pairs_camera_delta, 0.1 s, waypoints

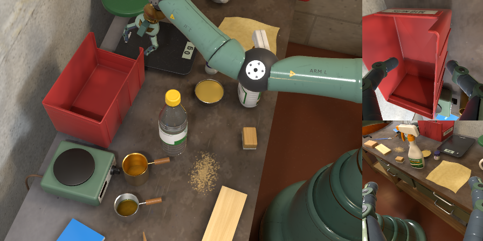R 481 -409 1023, -83 55 4, -44 -71 54, 83, tips 0 -50 96, 0 49 97. L -104 -179 1041, -40 48 78, 82 56 7, 46, tips 0 29 97, 0 -28 97. Camera 949, 1 -53 -85

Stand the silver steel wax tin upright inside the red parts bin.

R: position x=+0 y=+0 z=+0 rotation rx=+0.0 ry=-0.1 rz=+0.0 | L: position x=+6 y=+27 z=+41 rotation rx=-1.4 ry=-5.6 rz=-3.2 grip=-12 thumb thumb_x=+0 thumb_y=-7 thumb_z=+0 index index_x=+0 index_y=+9 index_z=-1
